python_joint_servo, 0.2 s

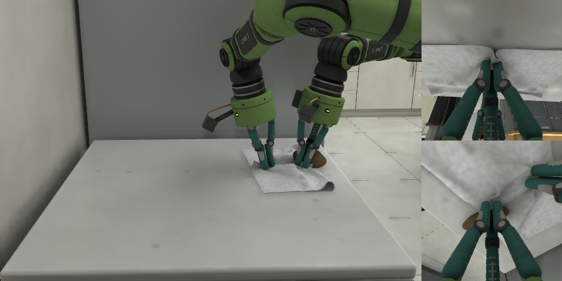R joints 86 -10 -91 76 -103 78 -51, 442 188 865, 17 19 -97, 64 73 25, 5. L joints -66 138 47 85 126 -70 -75, 493 245 865, -16 -18 -97, 97 -20 -12, 6. Torso joints 652. Camera -81 1005 1199, 66 -69 -29, -72 -69 0
right.servo_j([1.506, -0.181, -1.580, 1.329, -1.792, 1.359, -0.893])
right.gripper.move(0.005)
left.servo_j([-1.157, 2.408, 0.817, 1.477, 2.207, -1.214, -1.317])
left.gripper.move(0.006)
torso.move(0.652)

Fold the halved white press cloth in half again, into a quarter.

right.servo_j([1.513, -0.185, -1.574, 1.318, -1.781, 1.369, -0.901])
right.gripper.move(0.000)
left.servo_j([-1.149, 2.409, 0.817, 1.473, 2.211, -1.229, -1.316])
left.gripper.move(0.005)
